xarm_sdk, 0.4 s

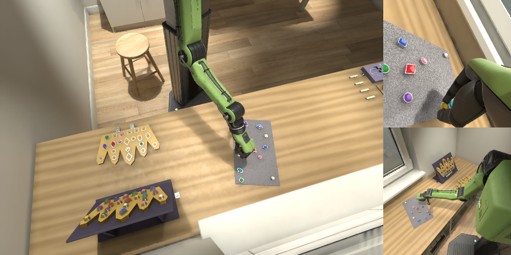R 556 -329 52, 7 -31 -95, 100 5 6, 3, tips 15 34 125, 15 60 126, 6 44 68, -10 41 60. Base. Camera 579 -661 882, -29 30 -91, 71 71 0
arm.set_servo_cartesian([556.1, -329.3, 51.9, 176.5, 18.0, 91.8])
arm.set_gripper_position(30)
arm.move_thumb(15.3, 33.7, 124.5)
arm.move_index(15.4, 60.5, 125.6)
arm.move_middle(6.4, 43.8, 67.9)
arm.move_ring(-9.8, 40.6, 59.5)
base.move(0.0, 0.0, 0.0)

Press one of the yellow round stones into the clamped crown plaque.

arm.set_servo_cartesian([500.9, -397.4, 58.1, 173.3, 18.3, 84.1])
arm.set_gripper_position(1)
arm.move_thumb(15.3, 38.6, 123.5)
arm.move_index(16.5, 55.3, 124.6)
arm.move_middle(6.4, 43.7, 66.7)
arm.move_ring(-9.8, 41.1, 58.9)
base.move(0.1, -0.1, 0.0)
